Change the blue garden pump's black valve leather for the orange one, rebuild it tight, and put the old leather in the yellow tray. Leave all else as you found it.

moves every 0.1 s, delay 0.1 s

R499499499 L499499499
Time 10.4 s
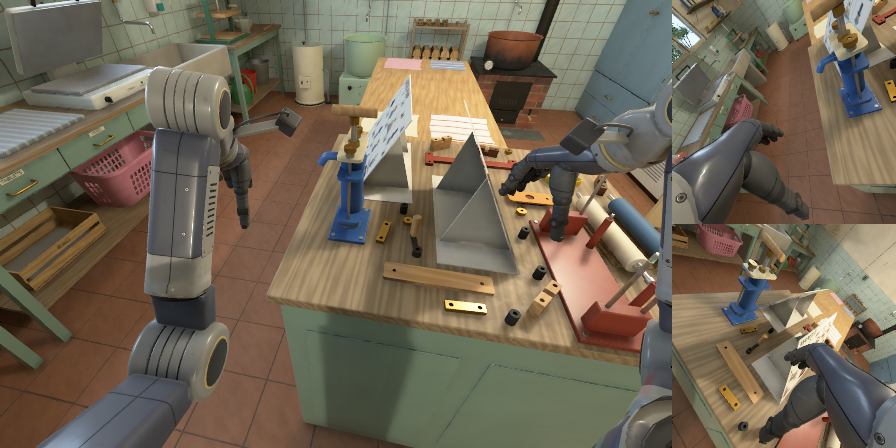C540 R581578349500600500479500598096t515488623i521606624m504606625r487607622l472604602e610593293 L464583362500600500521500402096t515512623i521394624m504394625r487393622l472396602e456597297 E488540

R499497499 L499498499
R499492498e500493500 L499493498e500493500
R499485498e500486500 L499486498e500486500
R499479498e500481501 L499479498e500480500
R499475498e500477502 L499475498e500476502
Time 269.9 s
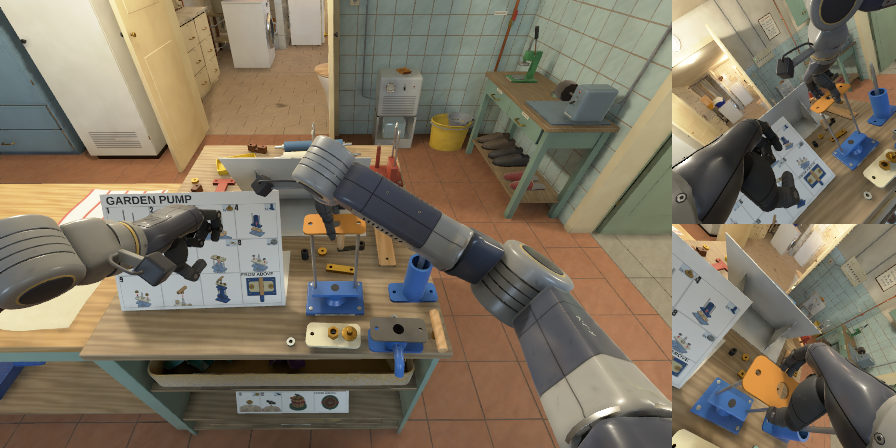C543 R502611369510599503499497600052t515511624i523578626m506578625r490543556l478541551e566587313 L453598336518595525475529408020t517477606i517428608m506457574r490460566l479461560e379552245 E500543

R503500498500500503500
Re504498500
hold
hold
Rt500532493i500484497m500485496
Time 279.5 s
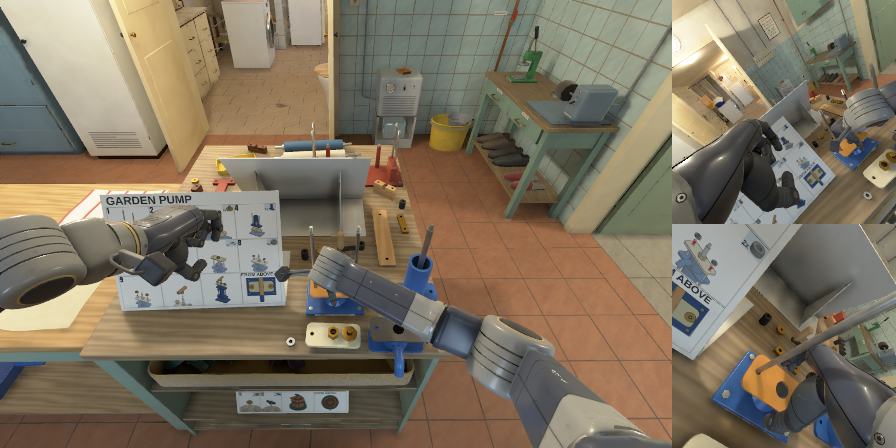C543 R503665368509600500497500600075t515502624i524592625m506591625r490540563l478540557e566611299 L453599336518595525475529408020t517477606i517428608m506457574r490460566l479461560e379552245 E500543

R500477488r500501501l501500501
R499482476r500501501e507500498
R499488464r500501501e509505494
R502493458l500499501e510510489
R506496458500501499500t500504500i500496500m500496500e510513486
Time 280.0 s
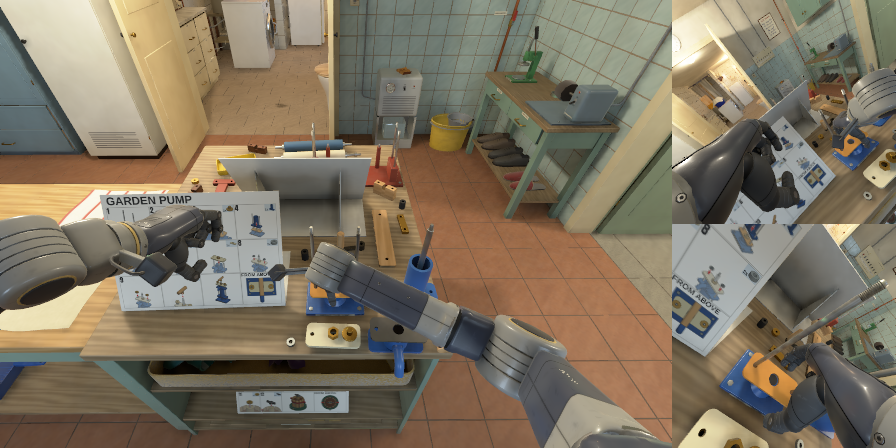C543 R502654359509600501497500600075t515502624i524592625m506591625r490540565l479540559e570612298 L453599336518595525475529408020t517477606i517428608m506457574r490460566l479461560e379552245 E500543

R514503462499501497500t500512500i500488500m500488500e512513484
R521510469499501496500i500488500m500488500e515513482
R521511478500501496500t500511500i500488500m500488500
R515509485500501497500t500510500i500494500m500495500
R508505492i500495500m500495500
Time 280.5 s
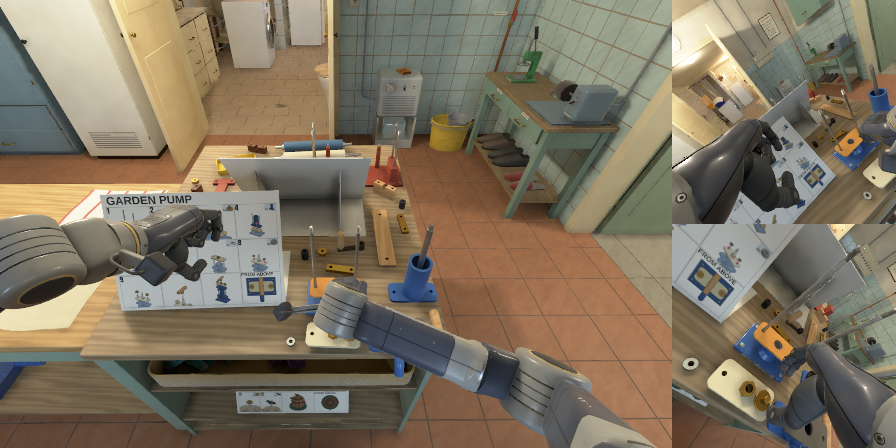C542 R510656341514599501499499600051t515513625i524579625m506579625r490540566l478539560e577619289 L453599336518595525475529408020t517477606i517428608m506457574r490460566l479461560e379552246 E500543

Rt500502500i500496500m500496500
Ri500499500m500499500
R501499499t500507499i500495499m500496499r500500499l501500499
R501500499t500504500i500496500m500496500r500500501l501500500
R501507499t500505500i500495500m500495500
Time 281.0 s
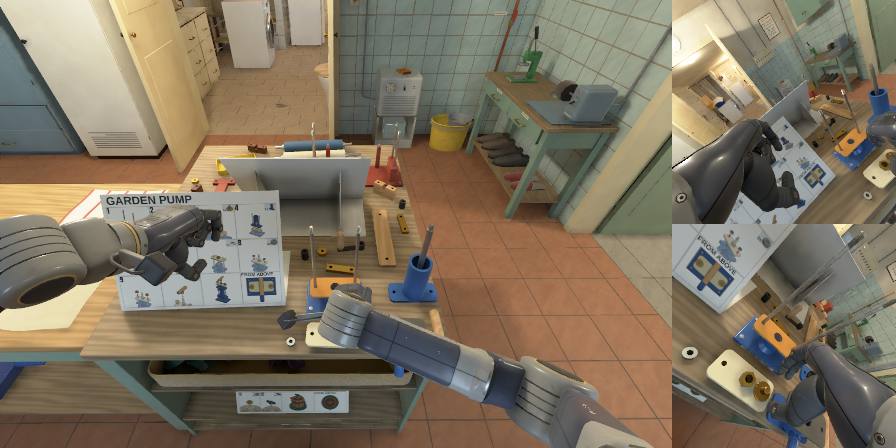C542 R512658339515599500499500600039t515520624i524573625m506574625r490540566l478539560e578620287 L453599336518595525475529408020t517477606i517428608m506457574r490460566l479461560e379552246 E500543

R501514499t500502500i500499500m500499500r500500501
R501516499t500508498i500496499m500496499r500500498l500501498
R500515499t500502500i500499500m500498500r500500499l500500499
R500514500t500507498i499496499m500496499r500500498l500500498
R501513499t500497501i500502501m500501501r500500501l500500501e499500500
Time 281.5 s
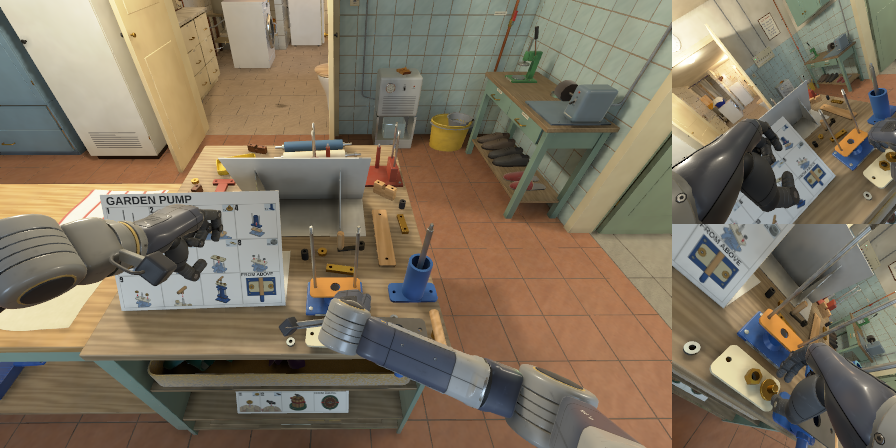C542 R511664340515599500499500600024t515529623i524567625m506568625r490540565l479539558e578621285 L453599336518595525475529408020t517477606i517428608m506457574r490460566l479461560e379552246 E500543

R501508499500500500500i500501501l500500501e500499501
hold
hold
Rt500504500i500495500m500495500
Rt500505500i500493500m500494500
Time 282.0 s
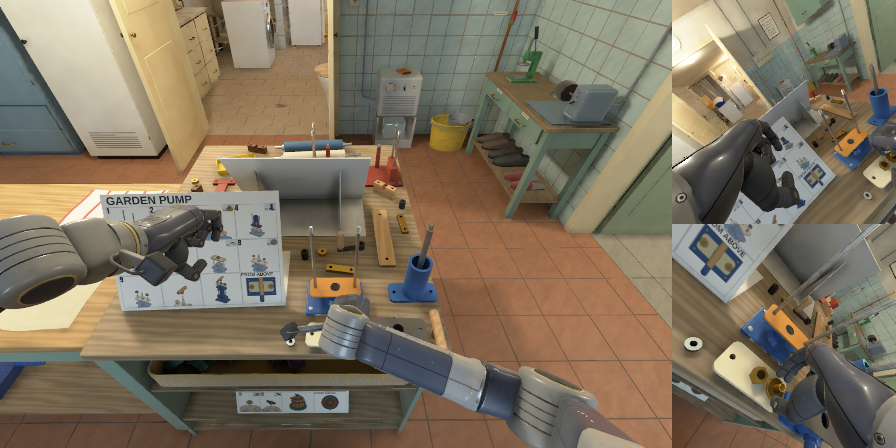C542 R512668340515599500499500600028t515526624i524568626m506568626r490540566l478539559e578622285 L453599336518595525475529408020t517477606i517428608m506457574r490460566l479461560e378552246 E500543

hold
Rt500504500i500493499m500494499
Rt500504500i500493499m500494499
Ri500494500m500495500
Rt499504500i500496500m500495500
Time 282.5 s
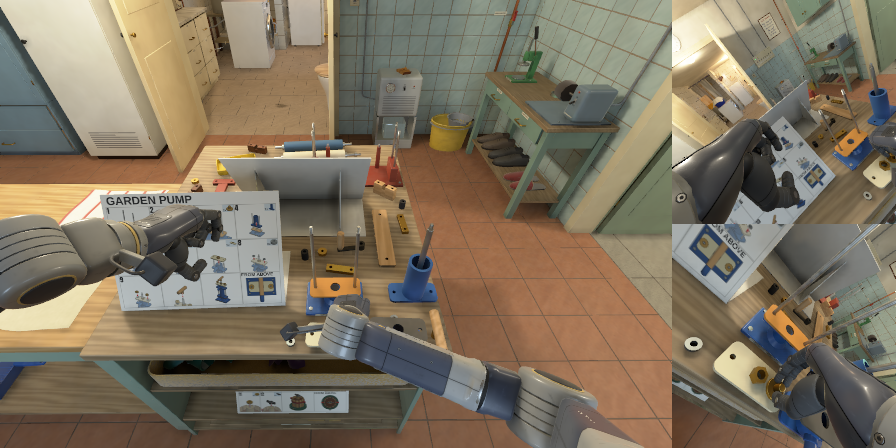C542 R512668340515599500499500600011t516533624i524557625m506559625r490540566l478539559e578622285 L453599336518595525475529408020t517477606i517428608m506457574r490460566l479461560e378552246 E500543

Rt499500500i500495500m500501500
Rt500501500i500497500m500499500
Rt501507498i499497499m500496498r500500499l500500499
Rt501514496i499496498m499493497r500500497l501500497
Rt501513496
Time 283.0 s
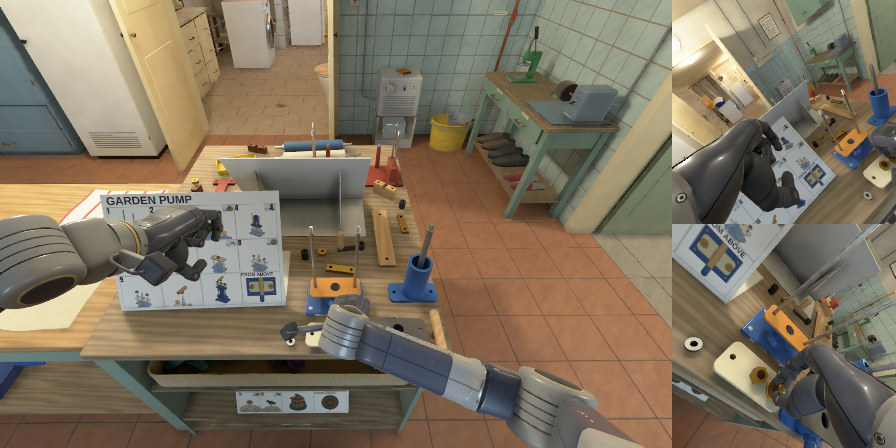C542 R511668340515599500499500600008t515533625i524554626m507558626r490540566l478539559e578622285 L453599336518595525475529408020t517477606i517428608m506457574r490460566l479461560e379552246 E500543

Ri499495498m499493497r500500497
R500497499r500500497l501501498
R499487501l501501498
R497477505r500500497l500500498
R491477513r500500497l500500498
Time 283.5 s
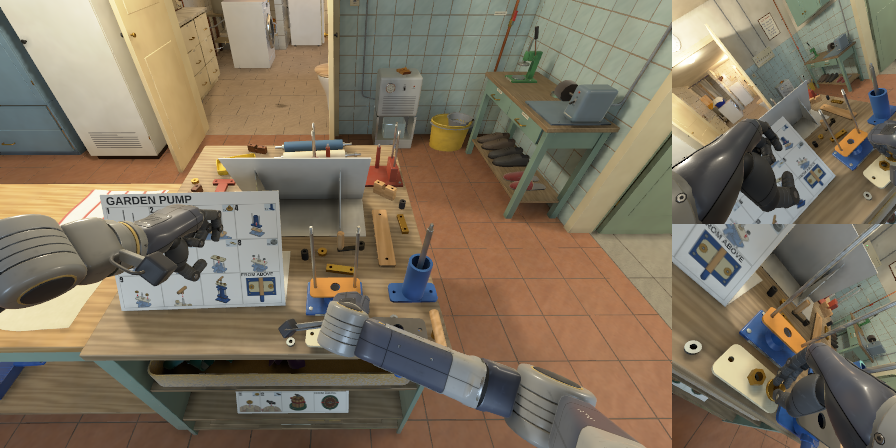C542 R511664340515599500499500600005t516536624i524553625m506557625r490540561l479540555e578621286 L453599336518595525475529408020t517477606i517428608m506457574r490460566l479461560e378552246 E500543

R485480520t500512496m500492497l500500498
R485484527t500513496i499494498r500501497l500501498
R487488532t501515495m500490496l500501498e483482523
R491494534t501516494i498493497m500490495e485482520
R495498533m500489495r500501499l500501499
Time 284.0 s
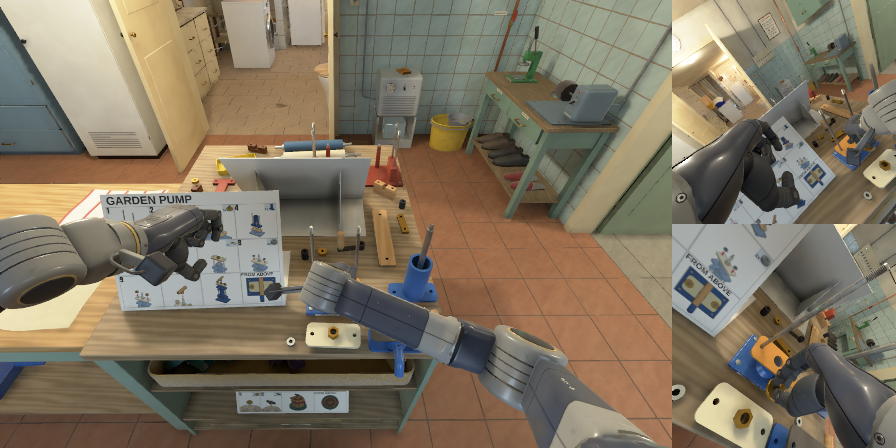C543 R504656354516599500499500600003t516536624i524552625m506557626r490541557l478541552e570614296 L453599336518595525475529408020t517477606i517428608m506457574r490460566l479461560e379552245 E500543

R499501532i498494498
R501503529
R502506519r499502499
R502509507
R501506501
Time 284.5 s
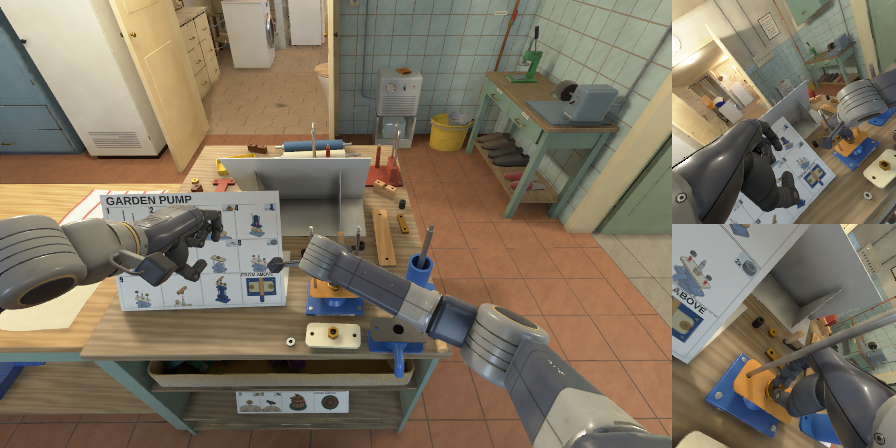C543 R503658368515599500499500600003t516536624i524551625m507557626r490542556l478542551e564608302 L453599336518595525475529408020t517477606i517428608m506457574r490460566l479461560e379552245 E500543

hold
hold
hold
R501501498
R501502497
R501501497
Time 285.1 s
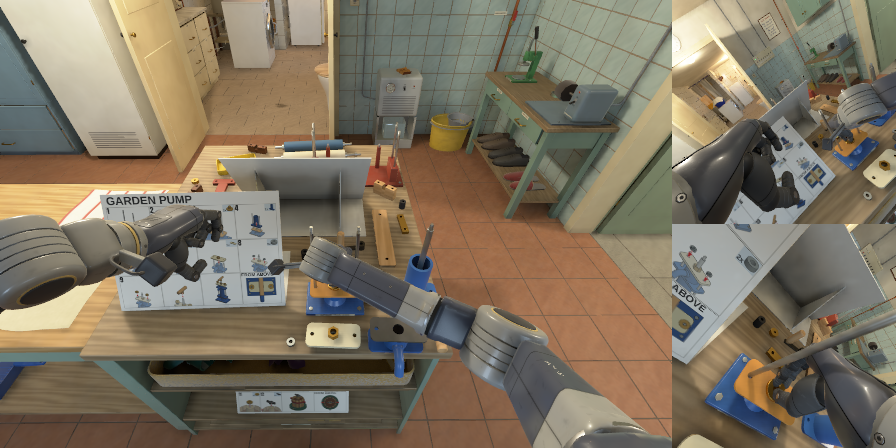C543 R503660369515599500499500600003t516536624i524551625m507557626r490543556l478542551e564609301 L453599336518595525475529408020t517477606i517428608m506457574r490460566l479461560e379552245 E500543

R501500497
R502501498t500516495i498495498m499488494
R503501498
R503501499
R503501500
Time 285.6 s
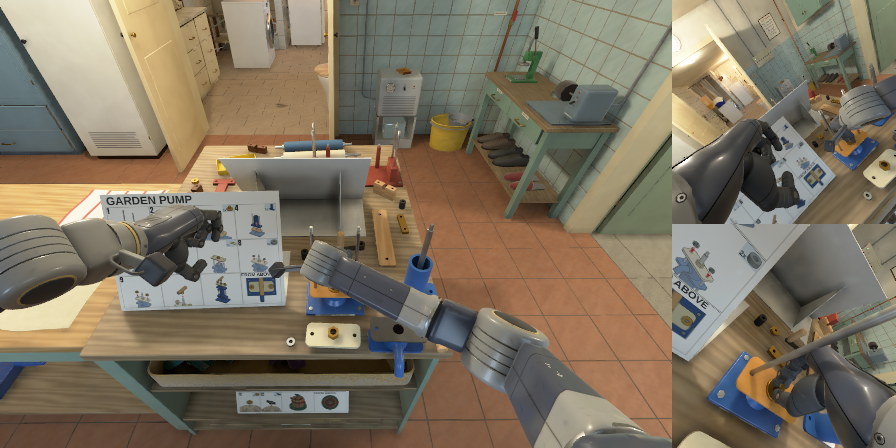C543 R503661368515599500499500600004t516536624i523552625m507557626r490543556l478542551e564610301 L453599336518595525475529408020t517477606i517428608m506457574r490460566l479461560e379552245 E500543

R502502501
hold
R501502500
R501503499
hold
hold
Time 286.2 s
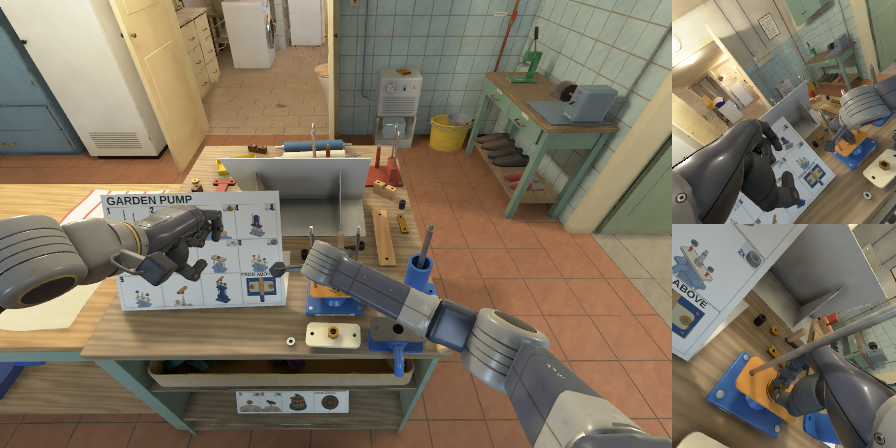C542 R503661369515599500499500600003t516536625i523551625m507557625r490543556l478542551e564610301 L453599336518595525475530408020t517477606i517428608m506457574r490460566l479461560e379552246 E500543

R501499500
Ri499496498m499490495
hold
hold
R501500498
Rt500512496i499497499m499492496
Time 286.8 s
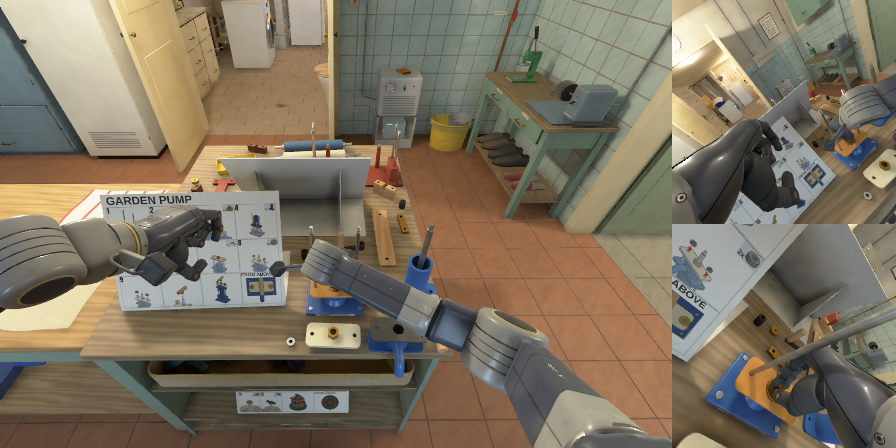C543 R503661368515599500499500600004t516536624i523551625m507557626r490543556l478542551e564610301 L453599336518595525475529408020t517477606i517428608m506457574r490460566l479461560e379552245 E500543

Rt500503499i500499500m500497499
Rt500499500i500501500m500501500
Rt500497500i500502500m500502500
Rt500496500i500503500m500503500
Rt500495500i500506500m500504500
Rt500490500i500517500m500511499r500499502l500498504
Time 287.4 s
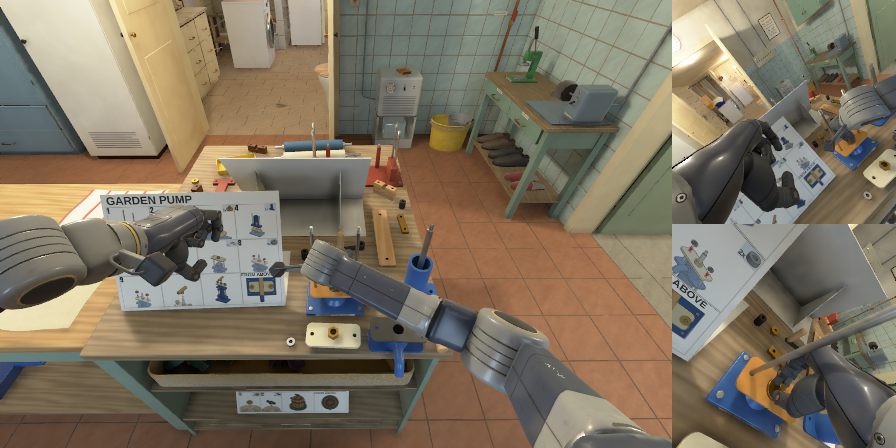C543 R503661368515599500499500600008t516534625i523553625m506560626r490543556l478542551e564610301 L453599336518595525475529408020t517477606i517428608m506457574r490460566l479461560e379552245 E500543

Rt500492500i500516500m500509499r500498506l500499503
Ri500510500m500506500r500499504l501498506
Rm500501500r500499506
R501497499r500499505l501499504
R501489498
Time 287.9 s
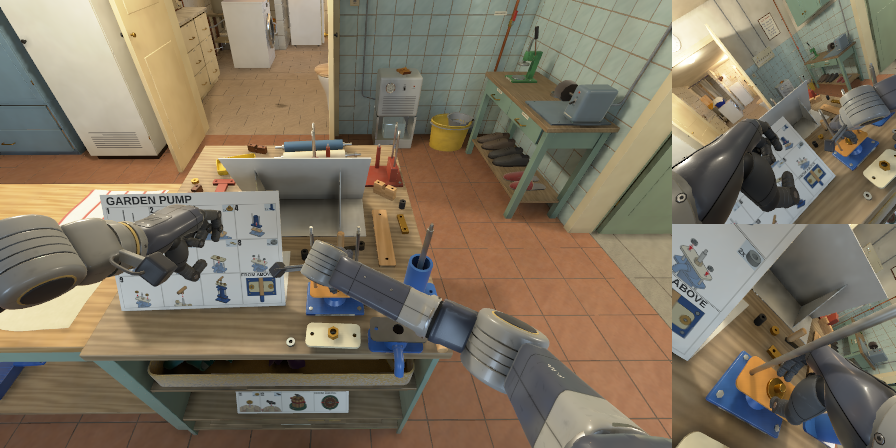C543 R503661368515599500499500600031t516524624i524570625m506570625r490541561l479539557e564610301 L453599336518595525475529408020t517477606i517428608m506457574r490460566l479461560e379552245 E500543

R502481493t500497500i500503500m500503500r500500502l500500502
R502481478r500500501
R502484462t500495500i500505500m500505500r500500501
R502486452t500494500i500506500m500506500e511510490
R505486449i500504500m500504500e512510489
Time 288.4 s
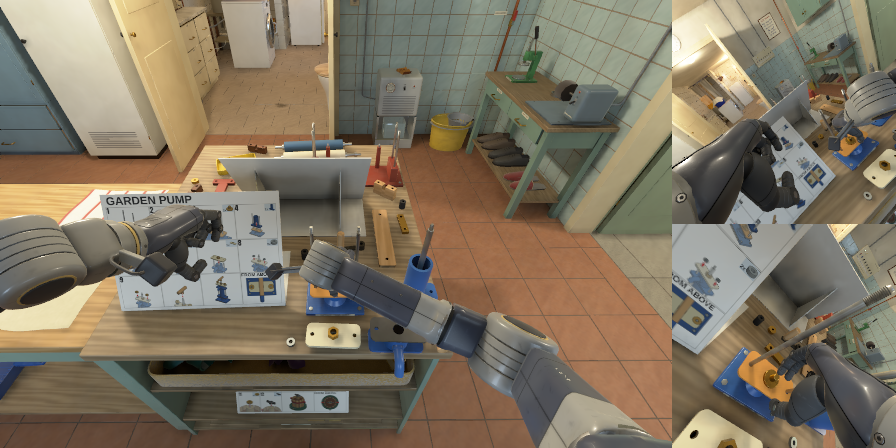C543 R503653359515599501499500600037t515521624i524573625m506573625r490540566l478539560e567611299 L453599336518595525475529408020t517477606i517428608m506457574r490460566l479461560e379552245 E500543

R515486452t500491500i500508500m500508500e517511485
R526484458t500496500i500503500m500504500e522510482
R536481466t500490500i500510500m500510500e528508480
R543481473499501501500t500497500i500503500m500503500e533508476
R549487480500502505500t500491500i500509500m500509500e539511463
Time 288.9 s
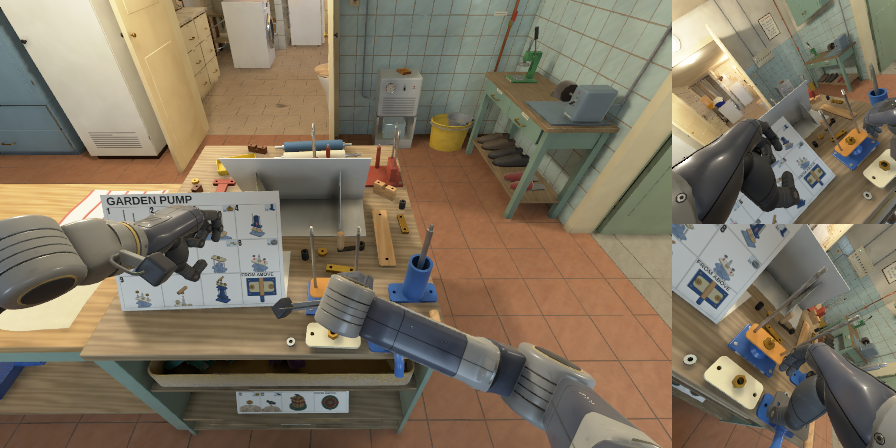C542 R513645337515599501499499600055t515512625i524581625m506582625r490540566l478539560e579617290 L453599336518595525475529408020t517477606i517428608m506457574r490460566l479461560e379552246 E500543

R552494487501502509500t500497500i500503500m500503500e542513448
R552497493501502512500t500493500i500507500m500507500e538511440
R550498498502502513500t500498500i500501500m500501500e531507439
R549499500503502513500t500494500i500506500m500506500e524503439
R549500501503503514500m500504500e517500440
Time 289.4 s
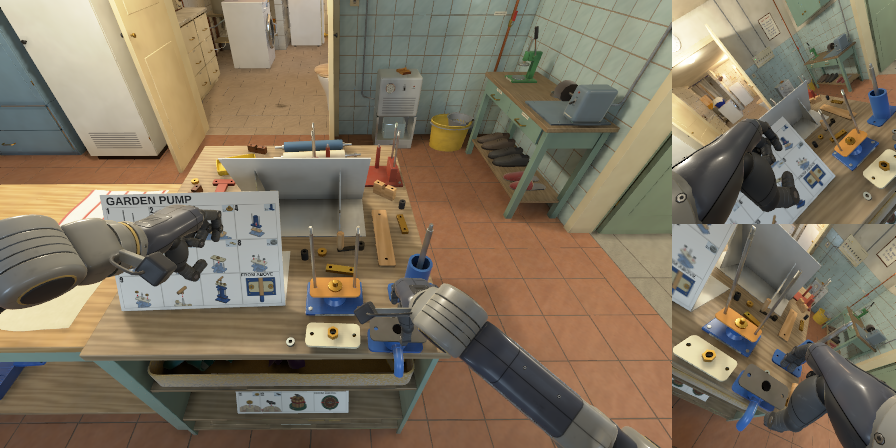C542 R539641331497600503503497600072t515503625i524590625m507591625r490540566l478539560e599623262 L453599336518595525475530408020t517477606i517428608m506457574r490460566l479461560e378552246 E500543

R549500502502503514500t500495500i500505500m500505500e512496446
R549500502502503513500e509493454
R543499501502503511500t500498500i500502500m500502500
R533500501502502509500
R521501500501501506500
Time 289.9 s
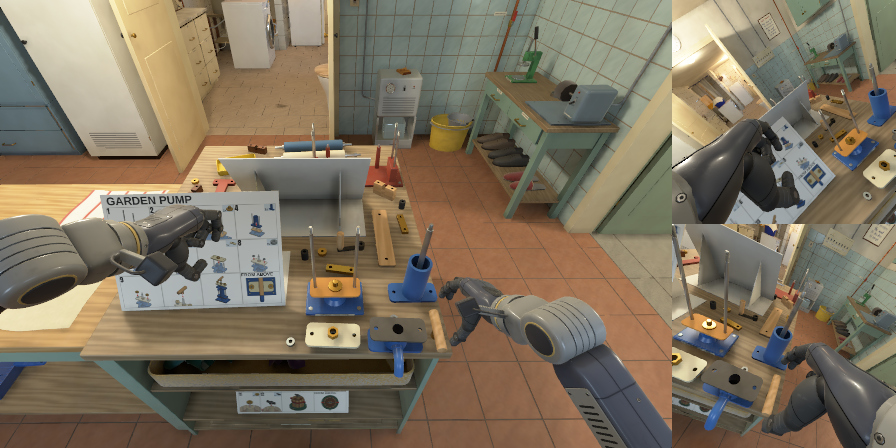C542 R563641333473596508509494599083t515498625i524596625m507596625r490540566l478539560e606621235 L453599336518595525475529408020t517477606i517428608m506457574r490460566l479461560e378552246 E500543

hold
hold
hold
R500499499
hold
